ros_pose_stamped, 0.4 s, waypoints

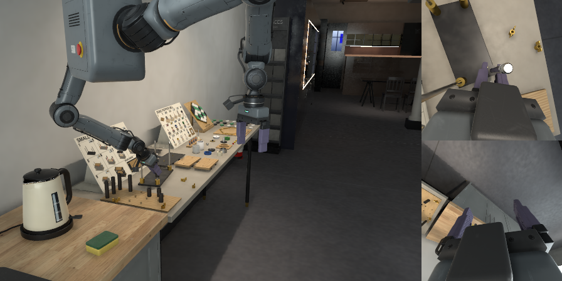R 336 -364 396, 0 0 -100, 0 -100 0, 94. L 339 352 74, 58 16 -80, 28 -96 1, 20. Base. Camera -364 -1148 690, 55 79 -26, 83 -56 2
right_pose: {position: {x: 0.3357, y: -0.3639, z: 0.3957}, orientation: {x: 1.000, y: 0.000, z: 0.000, w: 0.000}}
right_gripper: {position: 0.0940}
left_pose: {position: {x: 0.3395, y: 0.3517, z: 0.0736}, orientation: {x: -0.940, y: -0.135, z: -0.312, w: 0.040}}
left_gripper: {position: 0.0199}
base: {forward: 0.0000, left: 0.0000, turn_left: 0.000}

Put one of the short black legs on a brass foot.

right_pose: {position: {x: 0.3357, y: -0.3637, z: 0.3957}, orientation: {x: 1.000, y: 0.000, z: 0.000, w: 0.000}}
left_pose: {position: {x: 0.3396, y: 0.3517, z: 0.0580}, orientation: {x: -0.940, y: -0.135, z: -0.311, w: 0.040}}
left_gripper: {position: 0.0349}
base: {forward: 0.0000, left: -0.0001, turn_left: 0.000}
